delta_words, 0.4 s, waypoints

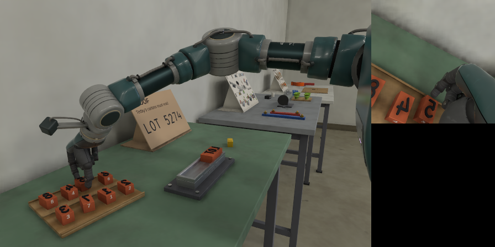R -262 294 595, -1 100 0, -71 0 70, 29, tips 15 16 124, 15 77 125, 6 44 74, -10 40 66, -21 39 60. Camera 1227, 0 25 97, 100 1 0

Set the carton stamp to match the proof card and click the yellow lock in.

R near 1 close 7t500504500i500494500m500500500r500500500l500500500
